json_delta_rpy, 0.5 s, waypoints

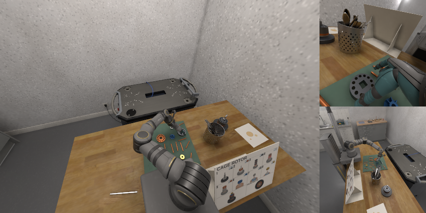R 424 -175 59, 11 -46 -88, -97 -26 1, 60, tips 13 -10 103, 13 89 104, 6 36 62. Base. Camera 17 135 817, 67 -21 -71, -30 -95 0

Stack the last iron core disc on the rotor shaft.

{"arm": {"position": {"x": 2.1, "y": -11.4, "z": -32.7}, "rotation": {"roll": 0.0, "pitch": -0.1, "yaw": -0.4}, "thumb": {"thumb_x": 0.0, "thumb_y": -0.6, "thumb_z": -0.4}, "index": {"index_x": 0.0, "index_y": 0.2, "index_z": -0.1}, "middle": {"middle_x": -0.1, "middle_y": -0.5, "middle_z": -0.6}}}
